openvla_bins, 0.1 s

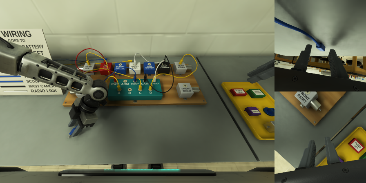R 395 -50 348, -26 44 86, 55 -67 50, 21. L -260 152 419, -60 76 27, 60 64 -48, 38. Base. Head 0 53. Camera 450, 0 -60 -80

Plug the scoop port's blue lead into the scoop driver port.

128 128 128 128 128 128 49 127 130 129 128 128 128 88 128 128 128 128 128
